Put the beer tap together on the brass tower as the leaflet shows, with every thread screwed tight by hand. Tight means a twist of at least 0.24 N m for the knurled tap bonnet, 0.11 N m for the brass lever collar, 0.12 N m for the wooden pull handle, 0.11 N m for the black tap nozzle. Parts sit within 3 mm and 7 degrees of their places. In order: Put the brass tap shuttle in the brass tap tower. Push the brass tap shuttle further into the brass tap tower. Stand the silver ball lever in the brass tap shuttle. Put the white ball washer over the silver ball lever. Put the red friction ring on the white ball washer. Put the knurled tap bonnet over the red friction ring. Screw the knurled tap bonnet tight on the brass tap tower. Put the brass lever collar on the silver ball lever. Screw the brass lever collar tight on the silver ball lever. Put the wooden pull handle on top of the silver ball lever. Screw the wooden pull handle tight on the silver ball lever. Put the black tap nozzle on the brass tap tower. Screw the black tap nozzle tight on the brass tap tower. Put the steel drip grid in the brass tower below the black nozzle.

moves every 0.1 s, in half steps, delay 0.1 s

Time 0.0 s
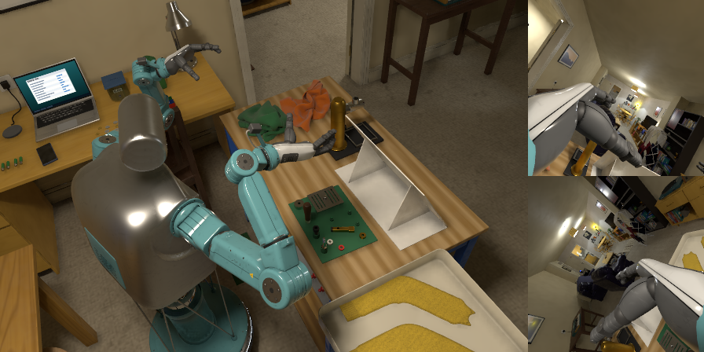C547 R511676446537500593589529465096t515488623i521606624m504606625e490712357 L436673526585509447448532421096t515512623i521394624m504394625e371745557

hold
L498514504502502506500
L491536509505506514500
L487562519510512525500
L482584527517520539500
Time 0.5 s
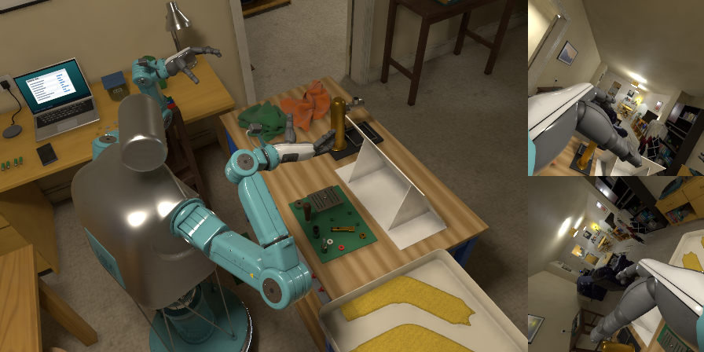C547 R511677446537500593589529465096t515488623i521606624m504606625e490713357 L435679527582516445443530423096t515512623i521394624m504394625e368746558

L480596529524526550500
L478600528530528554500
L476600524536530557500e469480510
L476598520540532557500
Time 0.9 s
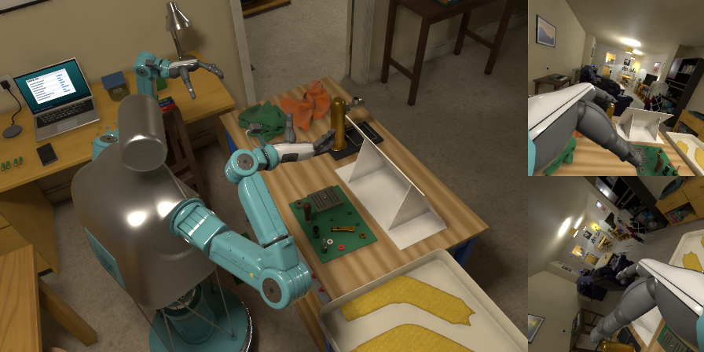C547 R511676446537500593589529465096t515488623i521606624m504606625e490713357 L430701533559553439422518441096t515512623i521394624m504394625e356748560

L475600514544532555500e483466511
L471600510548530554500e461452515
L467600508551530550500e455450513
L466602506549528546500e459460509
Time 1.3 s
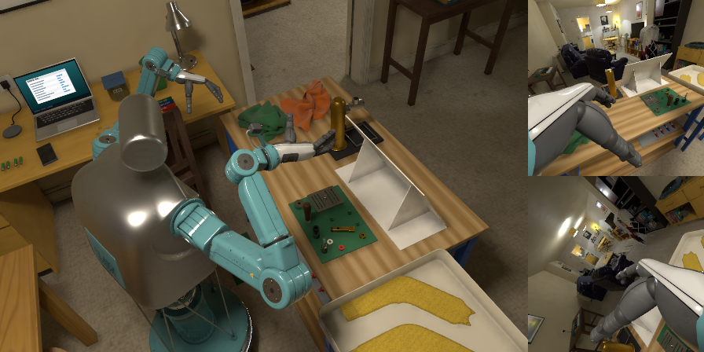C547 R511677446537500593589529465096t515488623i521606624m504606625e490713357 L422723536517587453407499464096t515512623i521394624m504394625e351741563

L468600502545526537500e464472505
L468594502540522529500e468486502
L472576502531516520500e478500498
L480554501519510513500
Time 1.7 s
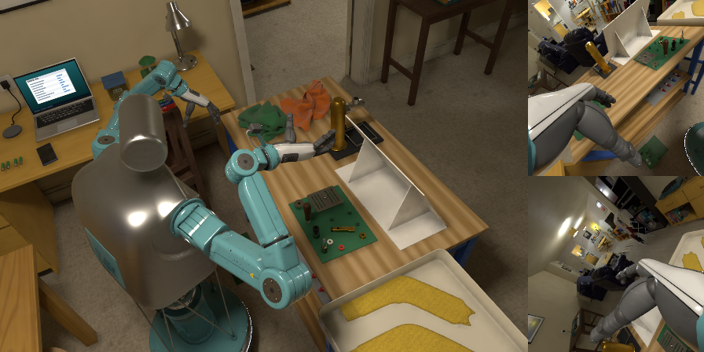C547 R511677446537500593589529465096t515488623i521606624m504606625e490713357 L414744538487598482404483478096t515512623i521394624m504394625e343735564

L490530501510506507500
L496512500
L500502500
L500500500500500500500
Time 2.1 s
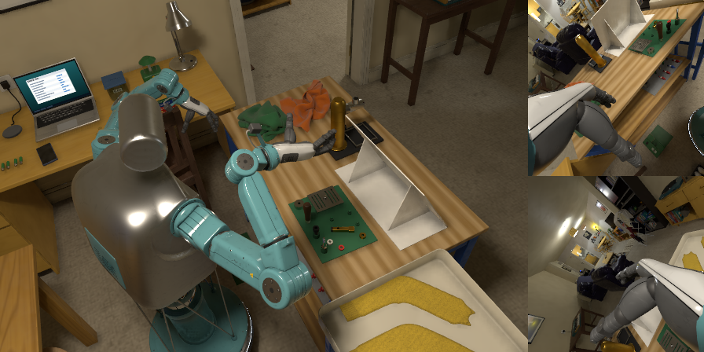C547 R511676446537500593589529465096t515488623i521606624m504606625e490713357 L412750538482598489404480481096t515512623i521394624m504394625e341736563

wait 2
R500498500 L500498500
R498490498e496488496 L500488500e502490498
R496474498e491472491 L500474498e500478494
R496460496e487454487 L498460498e501466492
R498450496e481442485 L498450498502500500500e503460490
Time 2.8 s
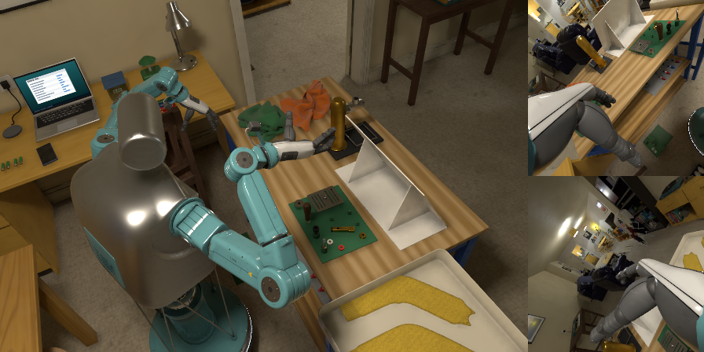C547 R511674446537500593589529465096t515488623i521606624m504606625e489709356 L412747538482598489404480481096t515512623i521394624m504394625e341734563

R500446500e481438485 L500446500e503454490
R500454500e485442487 L500452500e499456490
R500458500e485446487 L500458500e497458490
R500456500e485444487 L500456500e497458490
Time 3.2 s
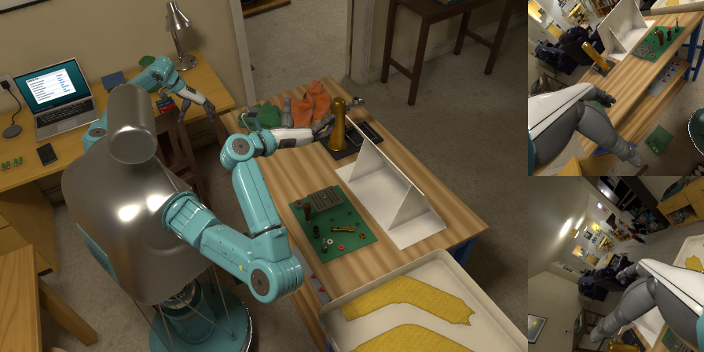C547 R511663445537500593589529465096t515488623i521606624m504606625e485697353 L412736538482598490404480480096t515512623i521394624m504394625e341725561

R500456502e485444489 L502456500e497458492
R502460502e485446489 L502458500e499460492
R502462502e485448489 L500462500e499464492
R502462500e485448489 L500464502e497466492
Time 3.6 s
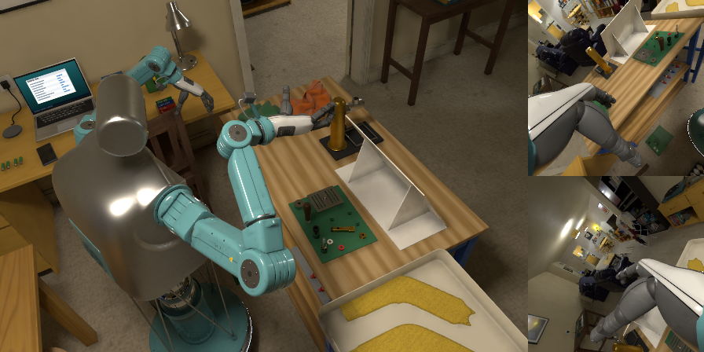C547 R511654446537500593589529465096t515488623i521606624m504606625e482685351 L412727538482598490404480480096t515512623i521394624m504394625e341716559

R502470502e489454489 L502472502e495468492
R502484502e492468493 L502484500e496480494
Re496486498
L500500500498500500500
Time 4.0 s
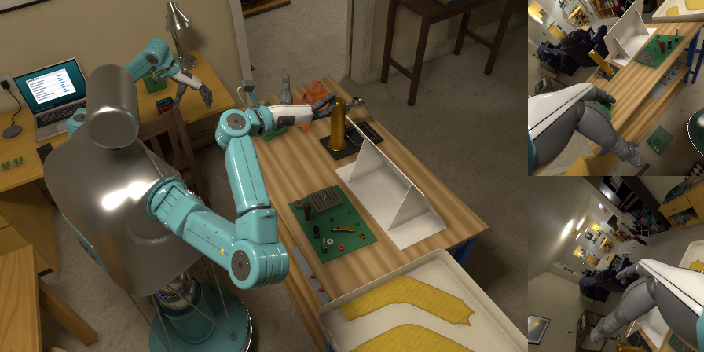C547 R511648446537500593589529465096t515488623i521606624m504606625e480675349 L412721538482598490404480480096t515512623i521394624m504394625e340709557

hold
hold
L500498500
B501500497
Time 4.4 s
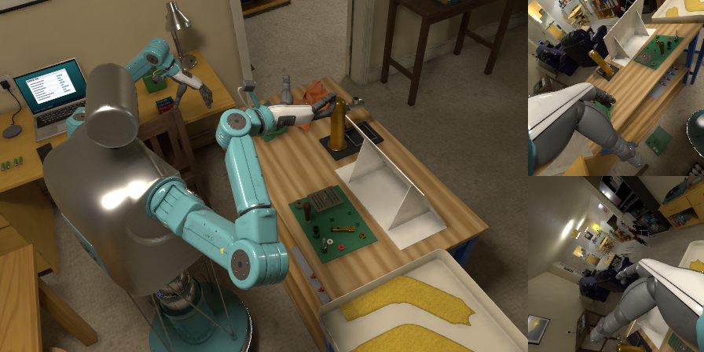C547 R511648446537500593589529465096t515488623i521606624m504606625e480675348 L412721538482598489404480481096t515512623i521394624m504394625e340710557

B503500487
B507499475
B510499463
B513499453
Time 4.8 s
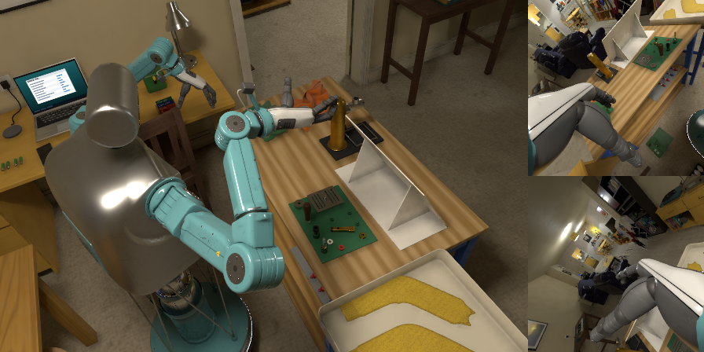C547 R512648442540500591588529461096t515488623i521606624m504606625e477675345 L417721538482598490403480484096t515512623i521394624m504394625e346710560

B515498444
B517498436
B518498430
B519498427
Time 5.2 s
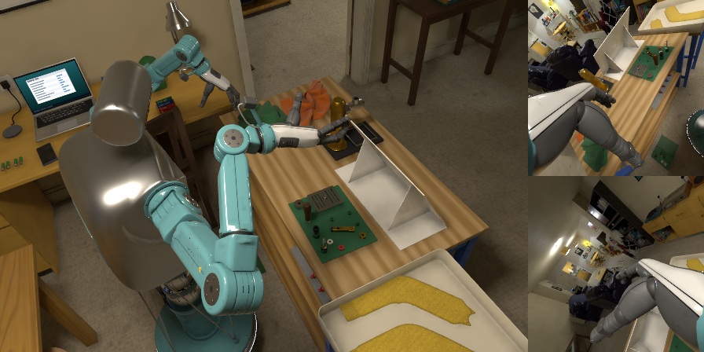C547 R517648422555500583580529447096t515488623i521606624m504606625e466675334 L440721533480598493402480501096t515512623i521394624m504394625e373710567

B519497426
B519497427
B519498430
B517498435
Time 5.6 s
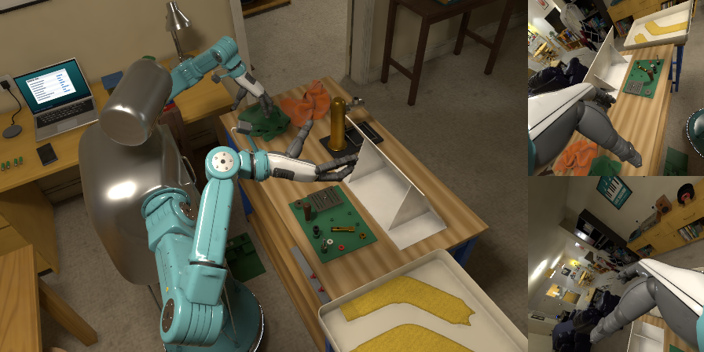C547 R518648395573500569566529430096t515488623i521606624m504606625e448675321 L468721521479598498405480524096t515512623i521394624m504394625e411710569

B515498442
B513498451
B511499461
B507500472
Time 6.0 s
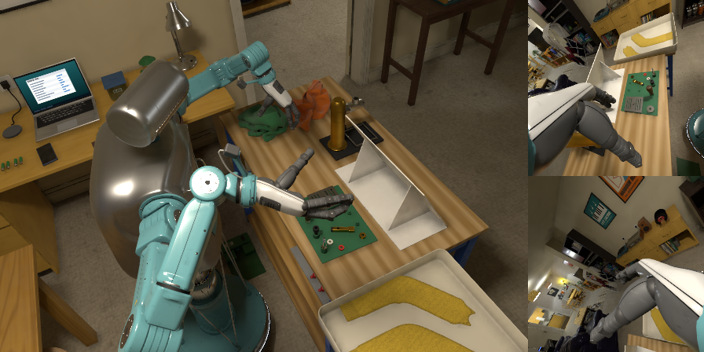C547 R515648374584500554552529420096t515488623i521606624m504606625e432675314 L488721507479598502411480541096t515512623i521394624m504394625e441710565

B504500484
B502500493
B502501491
B504503480
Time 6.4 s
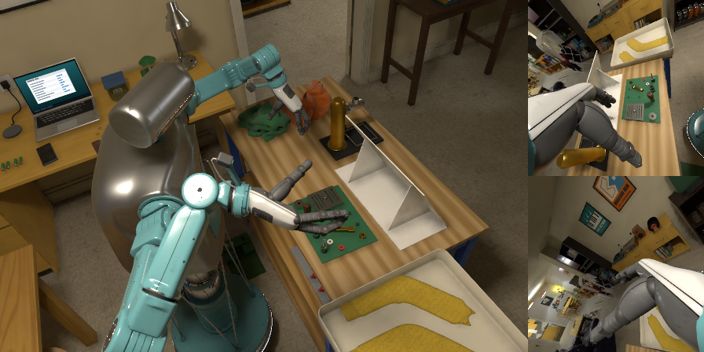C547 R513648368587500549547529417096t515488623i521606624m504606625e426675312 L494721502479598503413480546096t515512623i521394624m504394625e451710562

B508505466
B511507454
B513509445
B515510438
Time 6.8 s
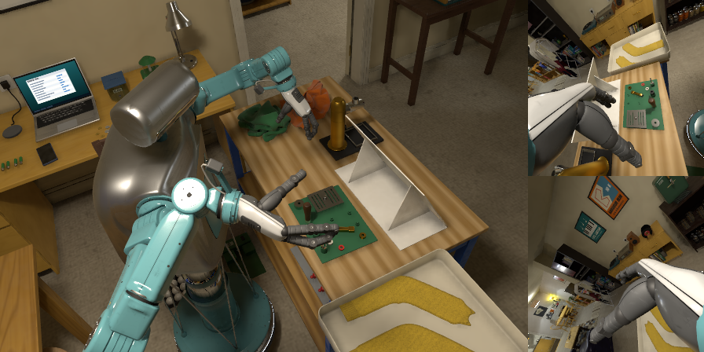C547 R508648360592500540538529412096t515488623i521606624m504606625e417675313 L502721495480598505418480554096t515512623i521394624m504394625e465710559

B516510432
B517510428
B517510426
B517510427
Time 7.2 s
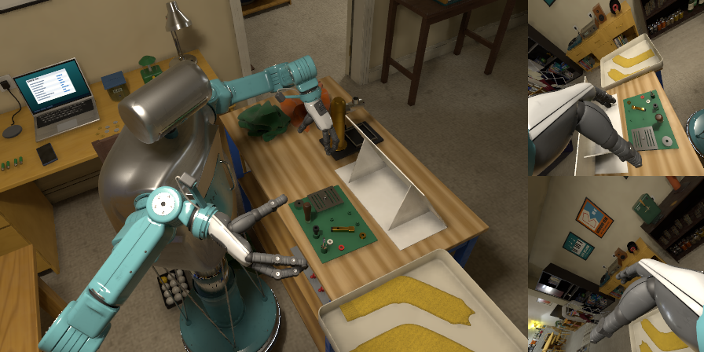C547 R495648344598500520519529406096t515488623i521606624m504606625e396675317 L518721478481598509431480570096t515512623i521394624m504394625e494710548

B516510430
B515509435
B514508442
B511507451
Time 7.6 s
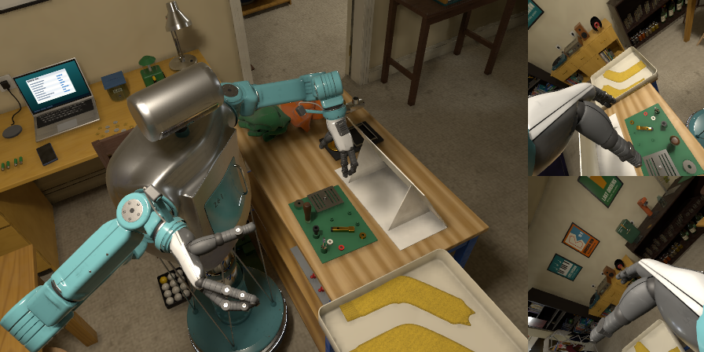C547 R478648331600500498499529404096t515488623i521606624m504606625e375675326 L529721456483598513448480583096t515512623i521394624m504394625e522710530

B509506461
B506504472
B503502485
hold
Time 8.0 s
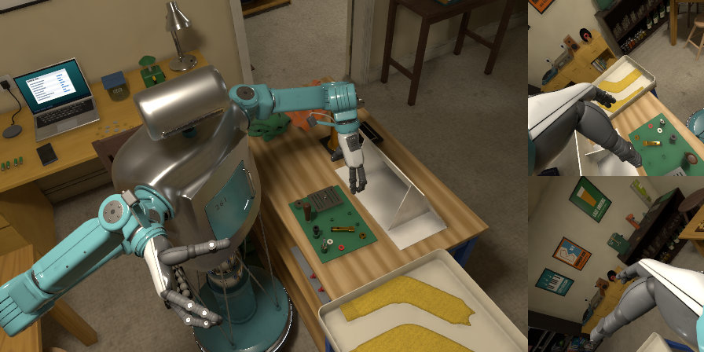C547 R467648325599500486486529405096t515488623i521606624m504606625e365675333 L534721443485598515459480589096t515512623i521394624m504394625e536710517

hold
hold
hold
hold
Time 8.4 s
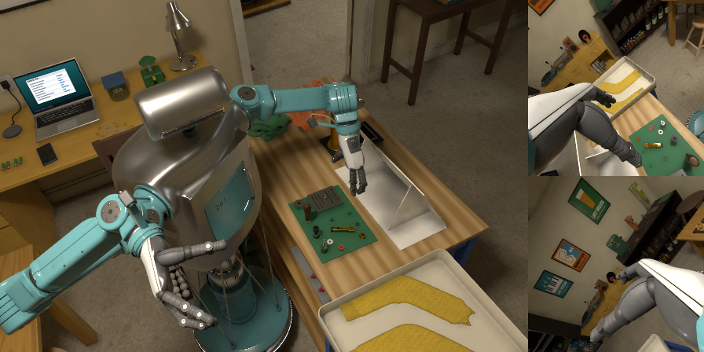C547 R466648325599500485486529405096t515488623i521606624m504606625e364675334 L534721442486598515460480589096t515512623i521394624m504394625e536710516

hold
Li499500500m500505500
Li497500500m500529496
Li496500500m501554477
Li495500500m502554460
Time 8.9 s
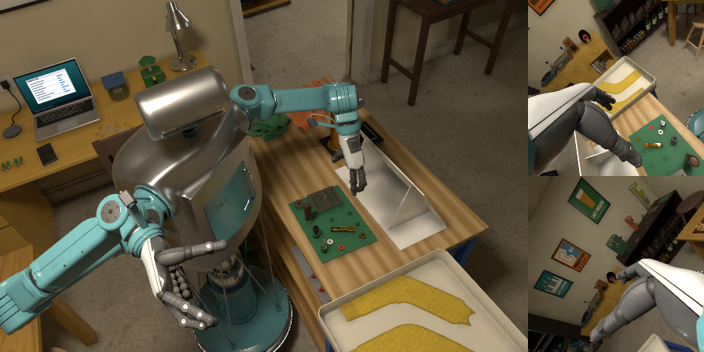C547 R466648325599500485486529405096t515488623i521606624m504606625e364675334 L534721442486598515460480589094t515512623i519394624m504411624e536710516

Lm502533455
Lm501512470
hold
Lm500500496
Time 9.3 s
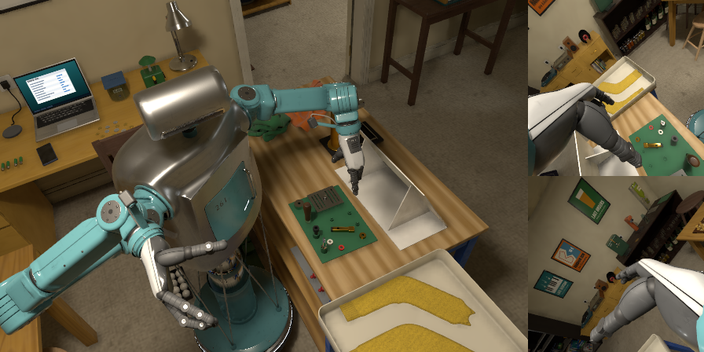C547 R466648325599500485486529405096t515488623i521606624m504606625e364675334 L534721442486598515460480589072t515512623i515395624m506456577e536710516

hold
L500504500t500498501i500508502m500500499
L500522500502504498500t500492502i500514502
L502548500506508498500t500488501i500516501
L502576500512514501500t500487501i500512500
